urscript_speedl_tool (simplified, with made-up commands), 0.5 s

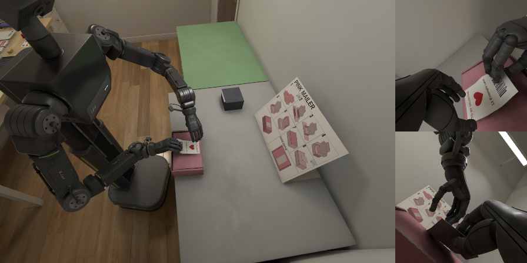R -104 771 437, 85 53 5, 52 -85 9, 0, tips 13 34 104, 18 42 103, 3 42 104, -10 41 101, -23 42 92. L -44 753 479, 4 99 -13, -33 14 93, 38, tips 12 -14 104, 17 -64 105, 3 -65 105, -10 -65 102, -23 -67 92. Base. Camera 867, -2 83 56, 100 3 0

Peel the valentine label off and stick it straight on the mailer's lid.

right: speedl(in_tool([-0.001, 0.000, -0.001, 0.00, 0.00, 0.00]), a=5)
right: rq_move(255)
right: set_thumb([0.000, 0.000, 0.000])
right: set_index([0.000, 0.000, 0.000])
right: set_middle([0.000, 0.000, 0.000])
right: set_ring([0.000, 0.000, 0.000])
right: set_little([0.000, 0.000, 0.000])
left: speedl(in_tool([0.015, -0.043, 0.081, -0.12, 0.00, 0.01]), a=5)
left: rq_move(136)
left: set_thumb([0.000, 0.000, 0.000])
left: set_index([0.000, 0.000, 0.000])
left: set_middle([0.000, 0.000, 0.000])
left: set_ring([0.000, 0.000, 0.000])
left: set_little([0.000, 0.000, 0.000])
set_base([0.000, 0.000, 0.000])
